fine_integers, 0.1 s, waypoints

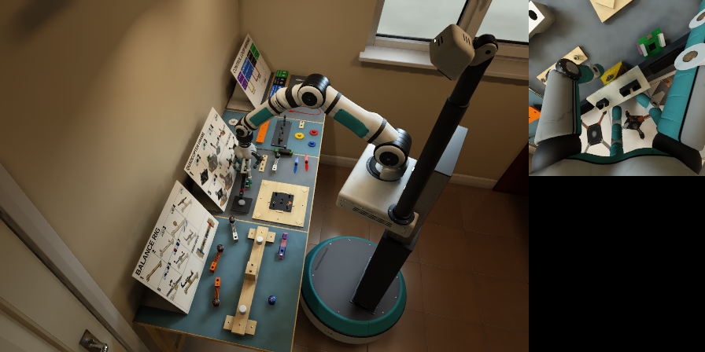R 674 67 63, 0 0 -100, 90 44 0, 70, tips 0 -43 147, 117 -38 125, 25 34 147, -25 35 147, -112 -36 129. Base. Camera -18 1058 1378, 33 -56 -76, -86 -52 1
67415,6738,6269,16678,26612,1,6980,0,-4334,14668,11709,-3799,12474,2520,3447,14693,-2506,3452,14692,-11189,-3631,12929,0,0,0

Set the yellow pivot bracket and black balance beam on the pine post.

67586,6841,6069,16678,26610,7,7080,0,-4335,14663,11746,-3759,12455,2459,3556,14778,-2520,3455,14686,-11186,-3622,12937,0,0,0
